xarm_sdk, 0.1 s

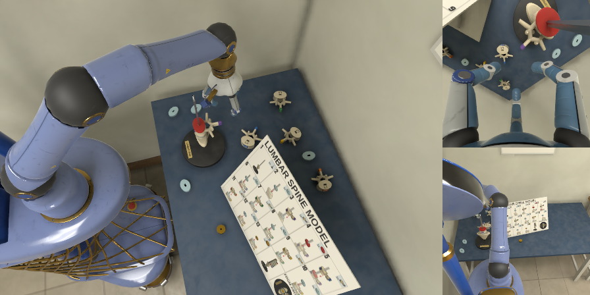R 575 134 249, 6 0 -100, -21 98 -1, 61, tips 0 -38 147, 33 19 147, -33 20 147. Base. Camera 457 -347 1001, 8 41 -91, 97 -25 -3
arm.set_servo_cartesian([575.0, 134.0, 249.3, -179.3, 3.2, -167.6])
arm.set_gripper_position(364)
arm.move_thumb(0.0, -38.2, 146.9)
arm.move_index(33.1, 19.1, 146.7)
arm.move_middle(-33.3, 19.6, 147.0)
base.move(0.0, 0.0, 0.0)

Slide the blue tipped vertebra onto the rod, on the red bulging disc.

arm.set_servo_cartesian([605.2, 140.8, 217.0, -179.5, 1.0, -146.6])
arm.set_gripper_position(365)
arm.move_thumb(0.0, -39.0, 146.9)
arm.move_index(32.9, 19.0, 146.7)
arm.move_middle(-34.0, 19.6, 147.1)
